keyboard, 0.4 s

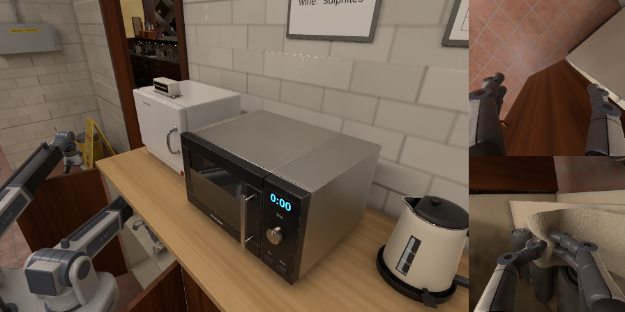R -362 936 936, 53 67 -53, -46 74 49, 0, tips 0 -6 144, 12 10 147, -12 12 144. L -859 763 1231, 0 100 0, 100 0 -6, 126, tips 0 75 145, 12 -74 147, -12 -74 147. Camera 1520, -1 46 89, 100 1 0

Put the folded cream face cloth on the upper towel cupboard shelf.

R> d31 f25 s36 i5 e2 j5
